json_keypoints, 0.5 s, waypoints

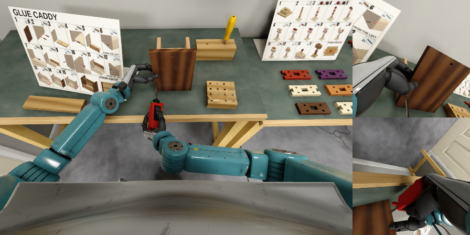R 409 77 859, 99 2 -10, -8 75 -65, 34, tips 3 24 122, 24 70 125, 6 77 126. L 562 82 906, 30 -90 -32, -95 -28 -9, 11, tips 16 -40 122, 22 -66 127, 5 -66 128. Base. Head 0 62. Camera 125 0 1364, 47 0 -88, 0 -100 0
{"right": {"points": [289.4, 75.3, 871.4, 410.9, 57.0, 877.0, 406.7, 97.5, 841.9], "thumb": [2.6, 24.5, 121.8], "index": [23.7, 69.7, 124.5], "middle": [6.4, 76.8, 126.1]}, "left": {"points": [525.9, 190.0, 944.6, 546.8, 77.8, 904.5, 576.2, 86.4, 907.4], "thumb": [15.9, -40.5, 121.8], "index": [22.2, -66.0, 126.9], "middle": [5.5, -66.4, 127.6]}, "base": [0.0, 0.0, 0.000], "head": [0.000, 1.084]}

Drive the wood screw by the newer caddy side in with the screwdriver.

{"right": {"points": [306.3, 72.3, 872.8, 427.2, 59.4, 875.0, 424.5, 89.3, 850.0], "thumb": [19.0, 66.6, 103.5], "index": [20.2, 40.9, 113.6], "middle": [4.9, 54.8, 119.1]}, "left": {"points": [515.9, 188.3, 939.4, 540.0, 77.5, 899.0, 559.2, 82.9, 900.6], "thumb": [21.8, -75.3, 99.7], "index": [18.8, -28.2, 108.2], "middle": [5.0, -42.6, 116.5]}, "base": [0.1, 0.1, 0.000]}
